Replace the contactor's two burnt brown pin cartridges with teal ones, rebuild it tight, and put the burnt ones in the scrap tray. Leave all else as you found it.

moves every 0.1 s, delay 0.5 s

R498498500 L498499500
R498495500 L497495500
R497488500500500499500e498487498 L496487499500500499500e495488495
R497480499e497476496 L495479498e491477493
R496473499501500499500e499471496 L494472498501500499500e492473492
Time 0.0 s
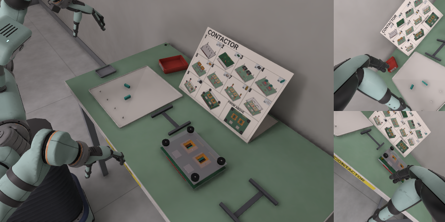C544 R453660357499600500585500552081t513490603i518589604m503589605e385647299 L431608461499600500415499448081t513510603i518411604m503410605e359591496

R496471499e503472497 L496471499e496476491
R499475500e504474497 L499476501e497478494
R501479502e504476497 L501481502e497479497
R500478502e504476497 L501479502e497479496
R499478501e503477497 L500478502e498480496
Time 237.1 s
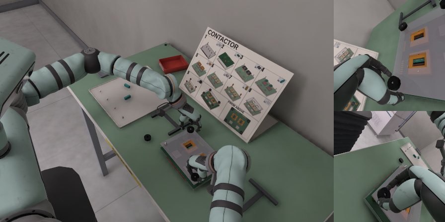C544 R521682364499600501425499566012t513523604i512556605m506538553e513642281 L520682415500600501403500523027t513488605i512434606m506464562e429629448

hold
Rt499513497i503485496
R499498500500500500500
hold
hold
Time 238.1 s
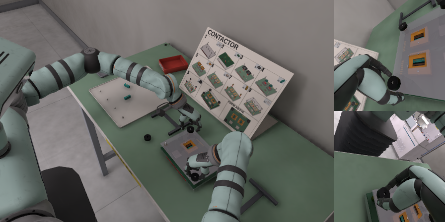C544 R521681364499600500405499531012t514522604i514555606m506538553e514641294 L520682415500600501403500523027t513488605i512434606m506464562e429629448

hold
R499498500
hold
hold
hold
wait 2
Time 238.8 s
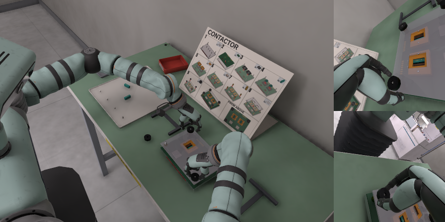C544 R521681364499600500405499531012t513522605i514555606m506538553e514641293 L520682415500600501403500523027t513488605i512434606m506464562e429629448

hold
hold
R499498499
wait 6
Rt501509498i501490497
Rt500502500i500498500
Rt500499500i500501500
Rt500499500i500501500
Rt500498500i500501500
Rt500497500i500502500
Rt500495500i500506500m500499502
Ri500505499m500499506
Rt500498499m500498506
Ri499500500m499499506
Ri499500500m499500504
hold
Rt500500501
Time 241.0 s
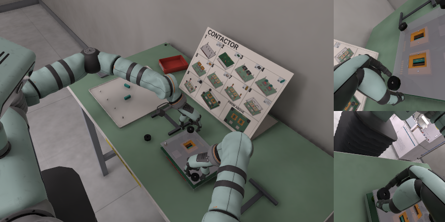C544 R521681364499600500405499531019t513517605i513561606m506537554e514641293 L520682415500600501403500523027t513488605i512434606m506464562e429629448

Rm500500501
hold
hold
hold
hold
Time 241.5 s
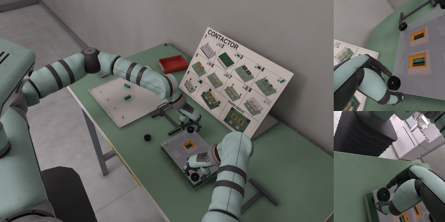C544 R521681364499600500405499531021t513516605i513563605m505536562e514641293 L520682415500600501403500523027t513488605i512434606m506464562e429629448

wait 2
R498499500500504500500
R498499500500516500500
R499498499500526500500
R499498499500529500500
R499498500500530500500
R499498500501530500500
R498499500501530500500
R498499500500530500500
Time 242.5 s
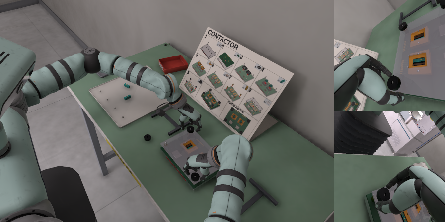C544 R521681364499600500414499551021t513516605i513563605m505536562e514642288 L520682415500600501403500523027t513488605i512434606m506464562e429629448

R499498500500530500500
R499498499501530500500
R499499499501530500500
R498499500500530500500
R498498500500529500500
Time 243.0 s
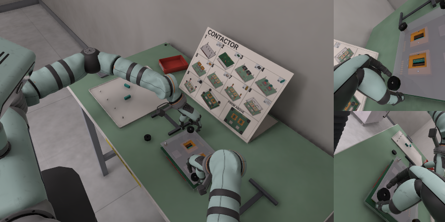C544 R521681364500600500451500587021t513516605i513563605m505536562e512642277 L520682415500600501403500523027t513488605i512434606m506464562e429629448

R499498500500530500500
R499498501500530500500
R499498500500530500500
R499498500500530500500
R498498501500530500500
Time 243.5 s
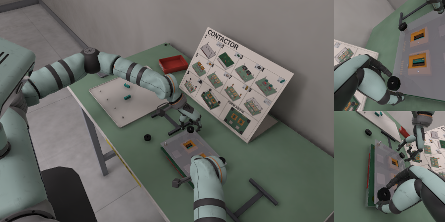C544 R521682364500600500507500600021t513516605i513563605m505536562e511637268 L520682415500600501403500523027t513488605i512434606m506464562e429629448

R498499501500527500500
R499498500500515499500
hold
R499498500500501500500
hold
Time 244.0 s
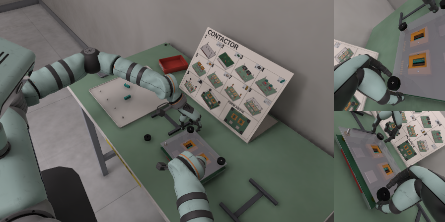C544 R521681364500600501565500576021t513516605i513563605m505536562e512634271 L520682415500600501403500523027t513488605i512434606m506464562e429629448

hold
hold
hold
Rt500505500i500496500
Rt500506500i500495500
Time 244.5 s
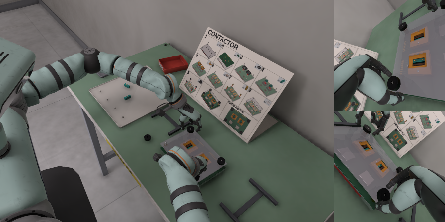C544 R521681364500600501574499567021t513516605i513563605m505536562e513634274 L520682415500600501403500523027t513488605i512434606m506464562e429629448

Rt500506500i500494500
Ri500494500
Rt500500499i500494500
Rt500503499i500498499
Rt500508498i501493498m500501500
Rt501514497i502489497m500500498
Rt501516496i502487496m500500497
Ri502487496
